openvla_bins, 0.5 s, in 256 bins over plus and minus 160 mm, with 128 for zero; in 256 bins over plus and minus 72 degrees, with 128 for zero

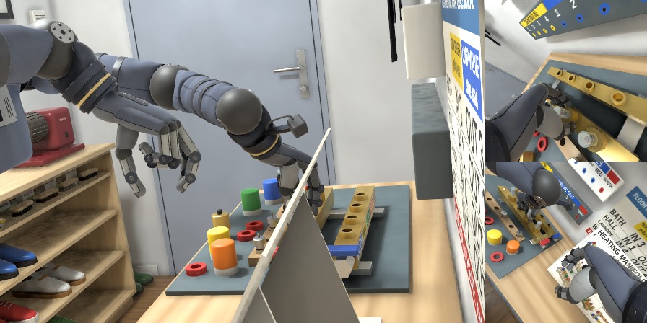R -110 30 816, 14 97 22, 99 -15 5, 40, tips 15 19 124, 24 74 125, 7 74 125, -10 40 66, -22 39 59. L 104 86 1056, 14 97 20, -69 24 -68, 29, tips 15 -25 124, 24 -68 126, 7 -69 125, -10 -40 66, -21 -39 60. Base. Camera 399, -14 -97 -21

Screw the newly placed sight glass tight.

128 128 128 128 128 128 107 128 128 128 128 128 128 128 128 128 128 128 128 128 128 128 128 128 129 135 177 138 25 128 115 125 128 134 126 128 134 126 128 128 125 128 128 125 128 128 128
